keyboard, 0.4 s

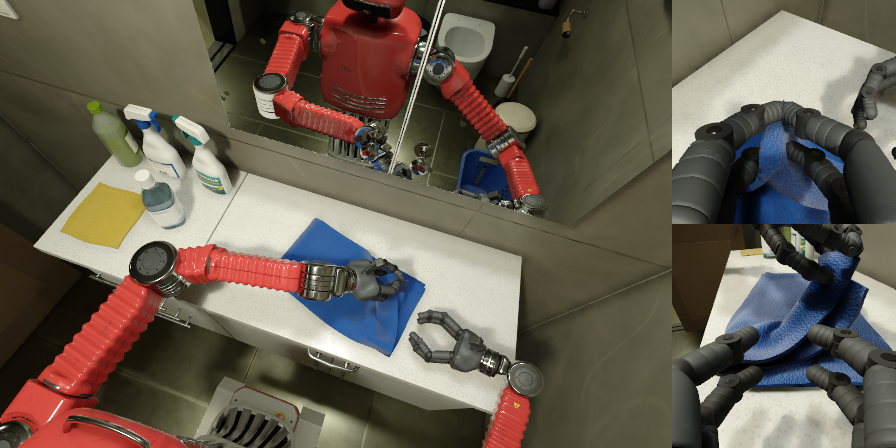R 246 850 188, -85 22 48, 50 2 87, 36, tips 18 -26 147, 18 26 147, -18 26 147, -18 -26 147. L 183 801 296, 80 56 22, 27 0 -96, 0, tips 19 4 147, 18 -6 148, -18 -7 147, -18 8 148. Camera 922, 4 87 49, 100 -5 0

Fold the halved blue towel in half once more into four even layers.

R> d29 r12 w45 i1 q1 l1 z8 thumb 0 -5 0 index 0 5 -1 middle 0 5 -1 ring 0 -5 -1
